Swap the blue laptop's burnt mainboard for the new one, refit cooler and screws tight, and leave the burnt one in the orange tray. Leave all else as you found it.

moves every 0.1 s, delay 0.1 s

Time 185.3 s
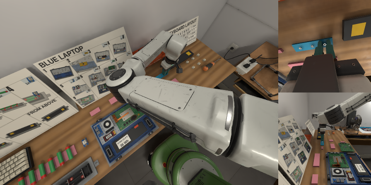C568 R545640343500600500582500558013e488570284 E465568

R500483499500500500540
R497472496500500500540
R491467491500500500540
R479472479500500500540
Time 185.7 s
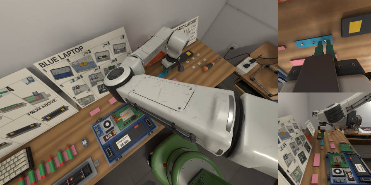C568 R544632341500600500582500558015e485566283 E465568

R469483468500500500540e474488463
R463493461499500500540e474490453
R462497460499500500540e477491448
R461498460499499500538e480491445
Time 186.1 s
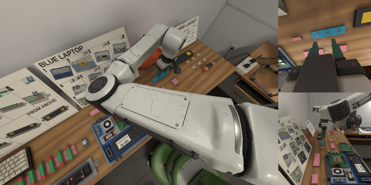C568 R531625328500600500582500558051e475562264 E465568

R461498460e483489444
R461498460500500500500e487487443
R462498460e491485442
R461498460
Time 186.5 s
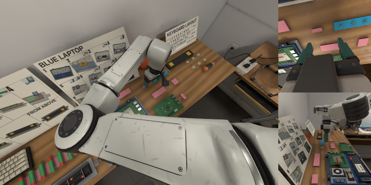C568 R515624312500600500582500558084e469556240 E465568

R462498460
R462498461
R462497462
R465498464e507481454
